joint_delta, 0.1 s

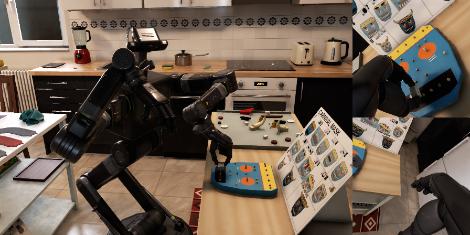R joints 90 66 -28 118 -96 115 -139, 380 -351 291, 0 0 -100, 100 0 0, 96, tips 15 -12 123, 21 106 124, 4 106 125, -13 107 122, -28 104 102. L joints 107 -3 -100 89 69 -96 116, 475 -90 68, -1 0 -100, -90 -43 1, 9, tips 15 -30 124, 15 -63 125, 7 -45 62, -10 -42 56, -22 -42 51. Torso joints 218. Base. Camera 953 -1075 651, -54 77 -34, 83 56 -3

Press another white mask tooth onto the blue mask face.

R502500500499501502500500 L476498511496474489499491t501492498i501508498m500500500r500500501l500500500 T499 B500500500
